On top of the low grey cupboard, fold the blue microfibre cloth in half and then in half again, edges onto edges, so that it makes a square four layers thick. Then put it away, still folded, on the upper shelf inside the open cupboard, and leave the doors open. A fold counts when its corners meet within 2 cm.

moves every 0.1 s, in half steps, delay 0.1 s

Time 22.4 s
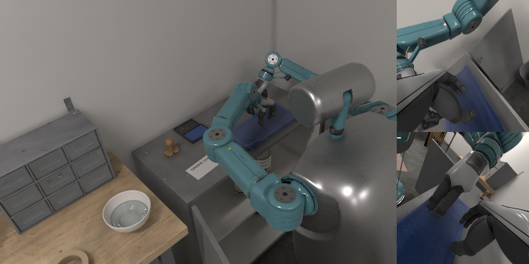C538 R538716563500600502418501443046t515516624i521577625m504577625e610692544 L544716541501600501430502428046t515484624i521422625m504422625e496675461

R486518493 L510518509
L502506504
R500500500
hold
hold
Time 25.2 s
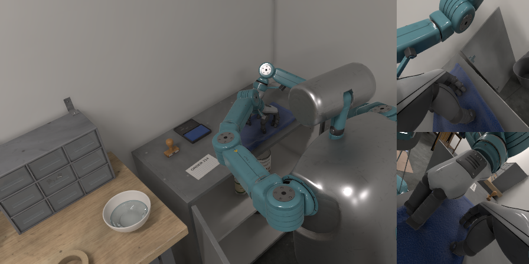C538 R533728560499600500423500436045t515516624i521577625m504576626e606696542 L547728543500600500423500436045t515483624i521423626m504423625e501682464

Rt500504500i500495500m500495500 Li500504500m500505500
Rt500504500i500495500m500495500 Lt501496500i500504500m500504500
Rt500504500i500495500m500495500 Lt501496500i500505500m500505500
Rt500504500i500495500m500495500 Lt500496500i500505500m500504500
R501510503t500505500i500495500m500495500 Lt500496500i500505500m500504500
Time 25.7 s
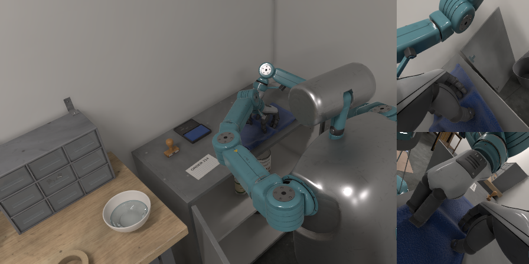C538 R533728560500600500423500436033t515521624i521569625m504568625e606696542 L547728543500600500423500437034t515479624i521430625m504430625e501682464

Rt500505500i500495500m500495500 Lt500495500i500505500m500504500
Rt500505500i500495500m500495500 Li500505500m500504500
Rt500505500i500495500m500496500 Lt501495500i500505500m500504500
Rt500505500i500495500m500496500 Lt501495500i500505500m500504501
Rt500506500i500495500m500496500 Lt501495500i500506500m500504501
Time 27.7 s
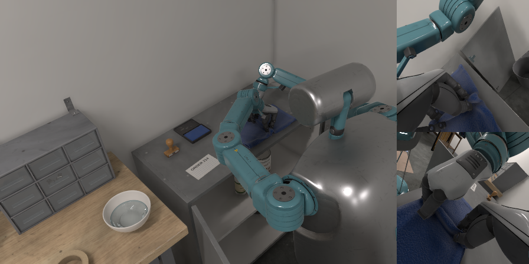C538 R533727560500600500423500436003t515533625i521552626m504551625e606696542 L547727543500600500423500436004t515467625i522450626m507448625e501682464

Li496529483m498514492
R494498498m501485492 L494498494
R483482486499500502500i497470483 L483482482
R469462472498498503500 L470460470497498501500
R460442463498496503500 L461442462496496502500e450456474
R453434459498498503500 L457436457e449450468
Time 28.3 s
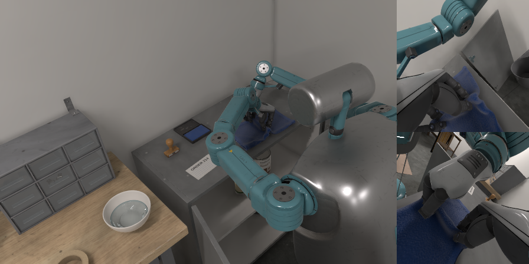C538 R528722556499600499424498436003t516534625i521552626m505551625e604695541 L542721539499600499423499436003t515467625i521449626m507448625e496680462

R451436455498498503500t505544476 L454438454496498502500
R447440450498496503500 L451442450495496504500
R444444448497496505500 L446448447495496504500
R439450444497496505500 L441452444495496504500i496530483
R434454441497496505500 L440456443495496504500
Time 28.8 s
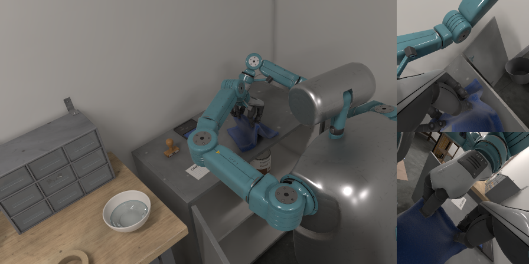C538 R514706543496600496426494433003t516534625i521552626m505551625e593687538 L529706526496600496426494433003t515467625i521449626m507448625e483669451

R432456440497496505500 L438458441495496504500e456474447
R432458440497496505500 L437460440495496504500e459472443
R435458439497496505500 L438460439495496504500
R437458440497498505500 L439460440494496506500
R444464448497498505500e456456461 L447464450
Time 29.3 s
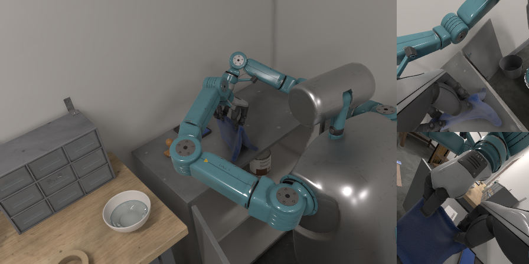C538 R497695526492599492429489431003t516534625i521552626m505551626e578679530 L512694510493599492429489431003t515467625i522449626m507448625e471663437

R456472461497498505500e468458469 L462474463496498502500
R474482478e480472479 L477486477
R488492492e491486492 L491494492
hold
hold
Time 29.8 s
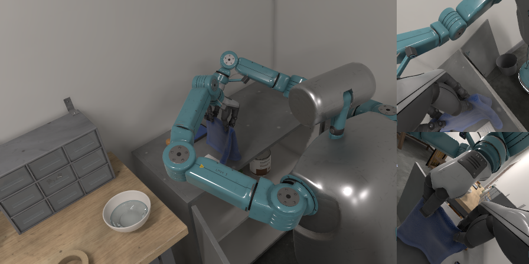C538 R489690518490599490430486430003t516534625i521552626m505551626e571671522 L504689502491599490430487430003t515467625i522449626m507448625e467660429

hold
hold
L502502501
hold
hold
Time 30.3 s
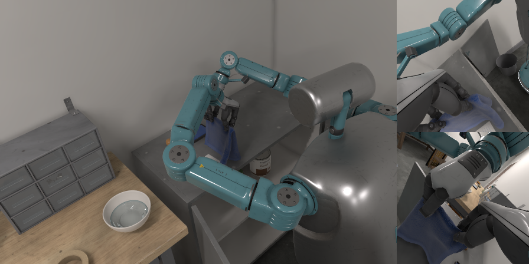C538 R489690519490599490430486430003t516534625i521552626m505551626e571671523 L504689502491599490430487430003t515467625i522449626m507448625e467660429

hold
hold
hold
hold
hold
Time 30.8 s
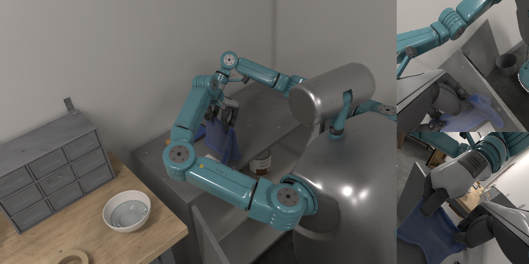C538 R489690519490599490430486430003t516534625i521552626m505551626e571671523 L504689502491599490430487430003t515467625i522449626m507448625e467660429

hold
hold
hold
hold
hold
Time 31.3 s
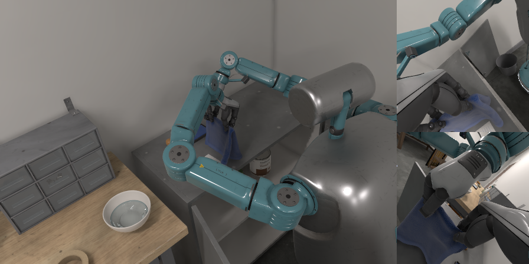C538 R489690519490599490430486430003t516534625i521552626m505551626e571671523 L504689502491599490430487430003t515467625i522449626m507448625e467660429

hold
hold
hold
hold
hold
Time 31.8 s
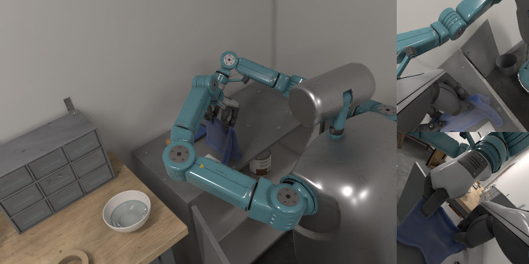C538 R489690519490599490430486430003t516534625i521552626m505551626e571671523 L504689502491599490430487430003t515467625i522449626m507448625e467660429

hold
R508512510 L510514509499500502500
R518522520502498501500e522514525 L522524522498500503500
R531522536499498502500e535516533 L536524536
R544516546 L546518546499500502500
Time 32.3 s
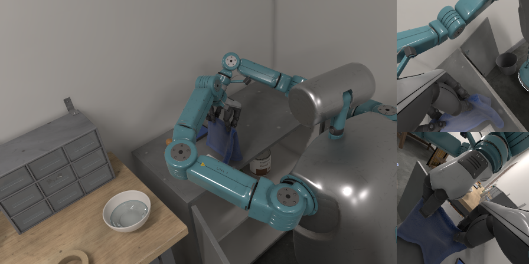C538 R491693521489599491430486430003t516534625i521552626m505551626e573673525 L507692505490599489430485430003t515467625i522449626m507448625e468661431

R552514552499500502500 L553518550
R552516555 L554520553499500502500
R552524555499500502500 L554524553
R552530552 L554530553499498502500e546502550
R552534552499500502500 L555538551e547504548
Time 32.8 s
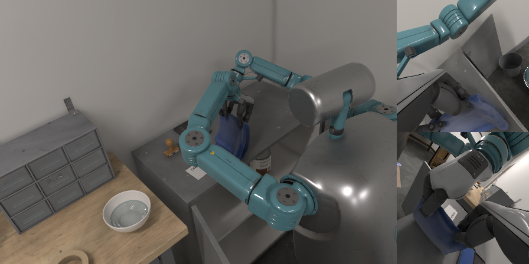C538 R504698534488599489430484430003t516534625i521552626m505552626e584679534 L520698518489599488430484431003t515467625i522449626m507448625e477662445

R550538551497500501500 L551540549501500503500
R545544547497500501500 L546546546
R541546542499500502500 L544548542499500502500
R538548540499500502500 L542550538
R538550540499500502500 L539552538499500502500
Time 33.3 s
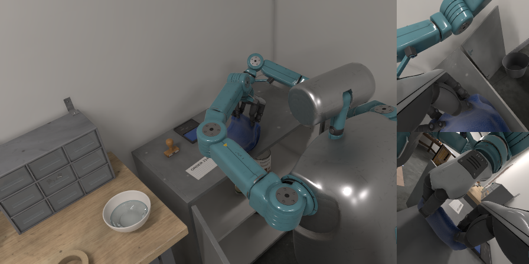C538 R516709546487598488430482431003t516534625i521552626m505552626e595687540 L532709530487598486430481431003t515467625i522449626m507448625e490665456

R536548536499500502500 L536550536
R533544534499500502500 L535546533501500503500
R530540530 L533542530
R527536528499500502500 L530540527
R522530522 L526534522499500502500
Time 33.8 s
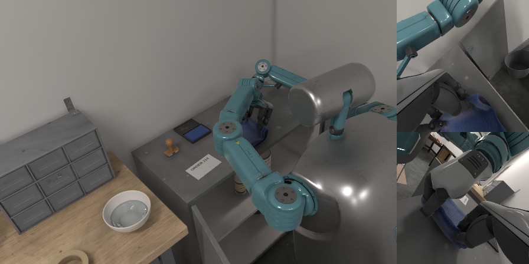C538 R525721555485598486431480431003t516534625i521552626m505552626e602693541 L540720539486598486431480431003t515467625i522449626m507448625e502672464

R517524518 L519526518
R509514511 L513516509
hold
hold
hold
Rt504539480i497473486m500488493 Lt505459479i497525486m498511493
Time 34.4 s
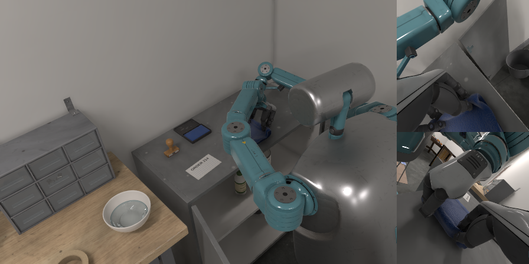C538 R528725558485598486431479431003t516534625i521552626m505552626e603695541 L543725542485598485431479431003t515467625i522449626m507448625e508675467

R500498500t501518493i499493496m499503498 L502500501t502480492i499503497m498497498
R502494501t499491499i500517500m498518500 L502496501t501507499i500481500m498479500
R502488501t498481499i500524499m498522500 L502490501t501518500i500474500m500475501
R502472501t499477500i499526498m497524499 L502476501t501523500i500474499m500477500
R504456505i500517498m499514499 L500464500m500488500e503474499
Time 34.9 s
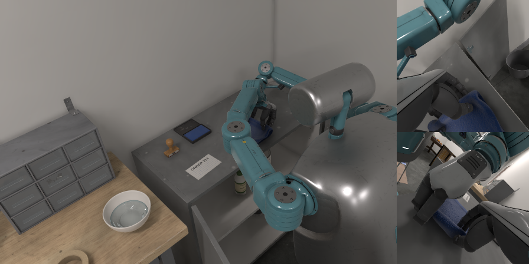C538 R528724558485598486431479431021t516529624i521564626m505565625e603695541 L543724542485598485431479431022t515470624i521435626m504432625e509674467

R525448524503506495500t500494501i500506500m499506500 L497464501t500506499i500495499m500496499
R549450542507512490500i500499501 L493472503503500499500i500501500m500501500
R563460557511514488500t500502500 L489484505505500496500t500498500
R567470562512514486500 L481494507506500494500
R567474562510514485500 L468506512509500490500
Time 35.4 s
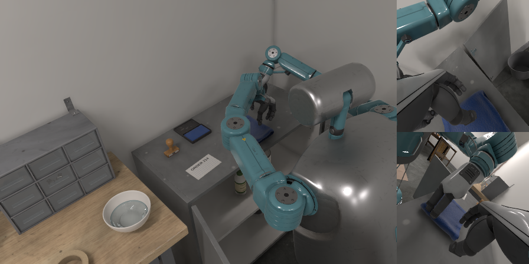C538 R539711568491599493424488436049t515514625i521579626m504579625e608687544 L542716543487598488430482430049t515485624i521421625m504422625e508670466

R562476559509514487500 L457514517513502485500
R549482545507512490500 L456516516512502486500
R533488530504508493500 L466514511511500491500
R518494517503504495500 L484506506
hold
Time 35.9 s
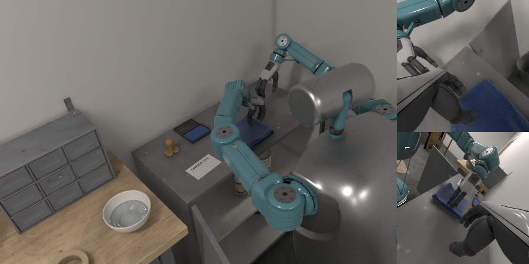C538 R552706580499600499418499443048t515515624i521578626m504579625e612680546 L533719546497600497429496430048t515485624i521422625m504422625e500675464

R500500500
hold
hold
hold
L481500499504500493500
L461498498511498488500
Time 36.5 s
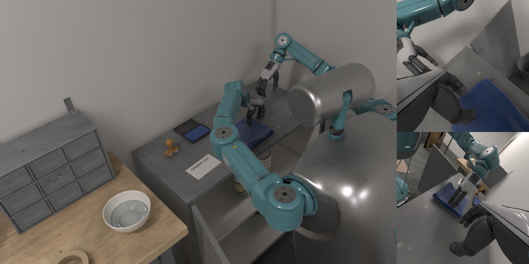C538 R553706581500600500417500444048t515515624i521578626m504579625e612679546 L532719547497600498429497430048t515485624i521422625m504422625e500676463

L443496495517496482500
L434494494521496480500
L430494494521496480500e443528456
L430496494521494480500e451528458
L431496495521494480500e461534462
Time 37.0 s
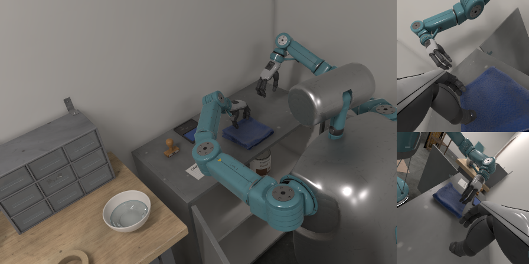C538 R553706581500600500417500444048t515515624i521578626m504579625e612679546 L516718546514598515433521429048t515485624i521422625m504422625e485682454

L434496494521496480500e470536465
L446498498516496484500e479528474
L461498498512498489500
L479498498
hold
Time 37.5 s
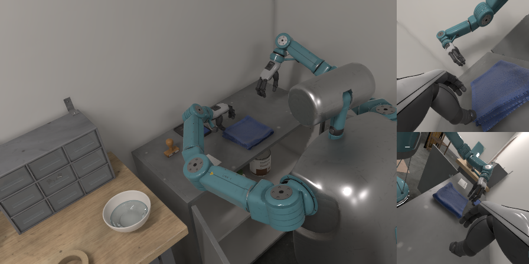C538 R553706581500600500417500444048t515515624i521578626m504579625e612679546 L503717545527591531440541431048t515485624i521422625m504422625e478690446

L502500501500500500500
hold
L500502500500498500500
L500504500497492501500
L498506499495486504500
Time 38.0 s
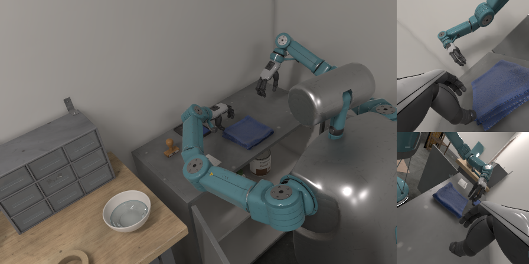C538 R553706581500600500417500444048t515515624i521578626m504579625e612679546 L502717545526591531440541431048t515485624i521422625m504422625e478691446

L494506501494480506500
L494508501494474506500
L496508502493472503500
L494510501493474503500
L494510501492474504500
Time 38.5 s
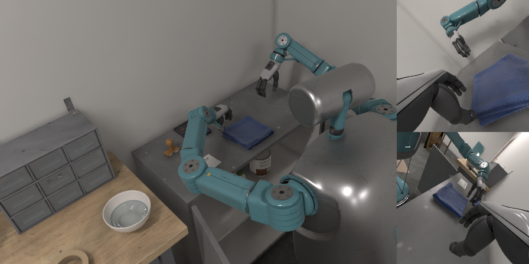C538 R553706581500600500417500444048t515515624i521578626m504579625e612679546 L501719546517594530455534417048t515485624i521422625m504422625e474688442

L494508501492474504500
L493508503493472503500e496468499
L493510503492472502500
L493510503492472502500
L496512502490474501500
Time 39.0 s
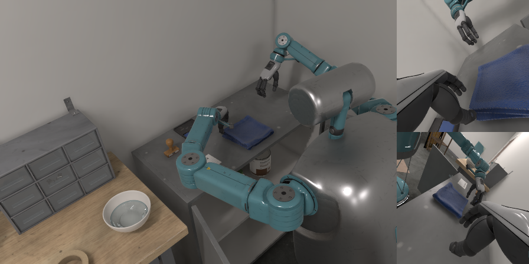C538 R553706581500600500417500444048t515515624i521578626m504579625e612679546 L499722546506596526477526406048t515485624i521422625m504422625e473681441

L496512502490476501500
L496516502492478502500
L496520502492484502500
L497522501494492501500
L499514502497496501500
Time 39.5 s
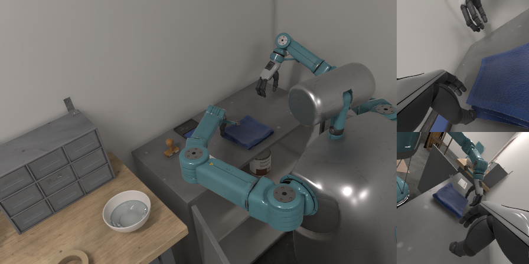C538 R553706581500600500417500444048t515515624i521578626m504579625e612679546 L497726546501598518495518402048t515485624i521422625m504422625e475679444

hold
hold
hold
L500504500t500495500i500505500m500505500
L500506500t500489500i500511500m500511500
L500508500t500489500i500512500m500512500
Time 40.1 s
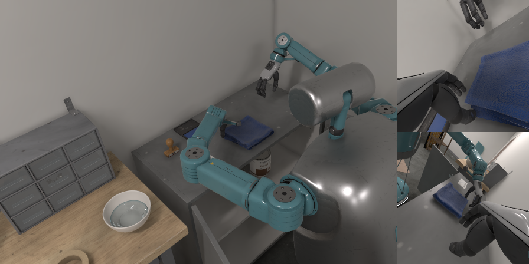C538 R553706581500600500417500444048t515515624i521578626m504579625e612679546 L497727546501598518496518402044t515483624i521424625m504424625e475679445

Lt500490500i500512500m500512500
Lt500492500i500505500m500505500
Lt500498500i500504500m500504500
L500506500t500498500i500502500
Lt500496499i500504499m500502499
Lt502481494i499513495m500507497
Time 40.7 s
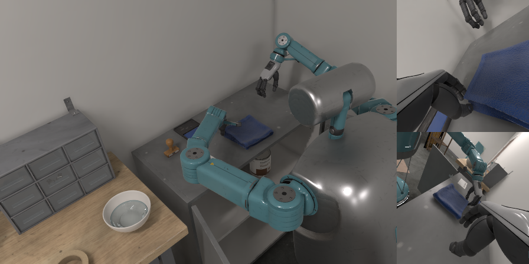C538 R553706581500600500417500444048t515515624i521578626m504579625e612679546 L497728546501598518496518402019t515471624i521437625m504437625e475680445

Lt503469487i499521491m500511495
L500504500t503475490i499516494m500509497
Lt501486494i499510496m500504499
Lt502494498i499508497m500500501
Lt502500501i499506499m500499502
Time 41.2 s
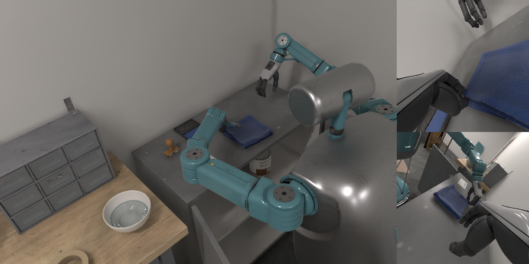C538 R553706581500600500417500444048t515515624i521578626m504579625e612679546 L497728546501598518496518402000t514454619i521445623m504447621e475680445

Lt501505503i500501501
Lt501506503i500501501m500499502
hold
Lm500500501
Lt501503501i500500501
Lt501504502i500499501
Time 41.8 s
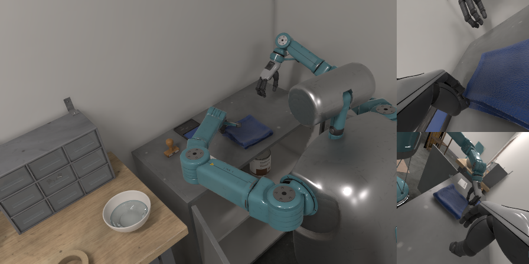C538 R553706581500600500417500444048t515515624i521578626m504579625e612679546 L497728546501598518496518402000t515458622i521447624m504445625e475680445

L494494506500502500500
L481482514500504500500
L484468513503510499500
L496456507507520500500
L506460499508526498500t500506501i500492501m500493501
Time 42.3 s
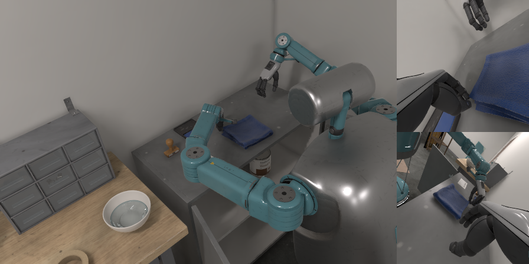C538 R553706581500600500417500444048t515515624i521578626m504579625e612679546 L495723549502598519490519402002t515463624i521446625m504445625e476679445

L511478495508528498500e494504491
L509494497506518499500i500493500m500494500
hold
hold
L501504498494494501500
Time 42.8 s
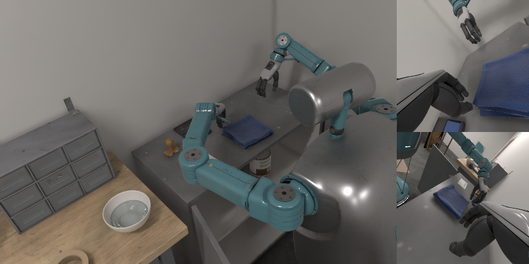C538 R553706581500600500417500444048t515515624i521578626m504579625e612679545 L497719548506597523475524406015t515468625i521438625m504438625e475680444

L502508497492488502500
L502510497489486502500
L503514495486484503500
L503512495486482503500
L503512495487482501500
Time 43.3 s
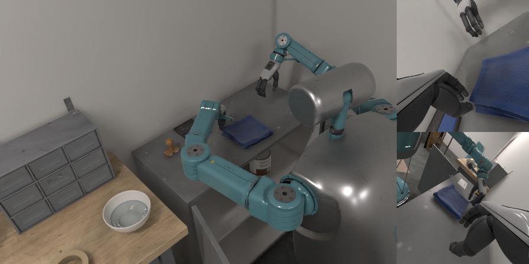C538 R553706581500600500417500444048t515515624i521578626m504579625e612679545 L497722547502599515486515402015t515468625i521438625m504438625e476677446

L501518498492486502500
L501524498494494501500
L501526498497498501500
L500522500
L500514500
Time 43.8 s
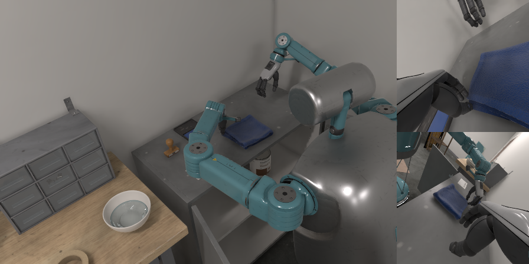C538 R553706581500600500417500444048t515515624i521578626m504579625e612679545 L497727546500600509494509401015t515468625i521438625m504438625e478677448

hold
hold
Li501500500
L500506500
L500508500
L500508500t499501500i500500501
hold
hold
Lt500490499i500507500m500507500
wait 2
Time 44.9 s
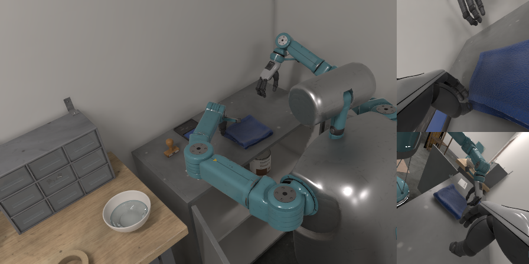C538 R553706581500600500417500444048t515515624i521578626m504579625e612679545 L498728546500600509494509401013t515467624i521439626m504439625e478678448

hold
hold
hold
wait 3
L500474500498504499500t500504500i500499499m500497500
L503450499497512501500t500511500i499493499m500492500
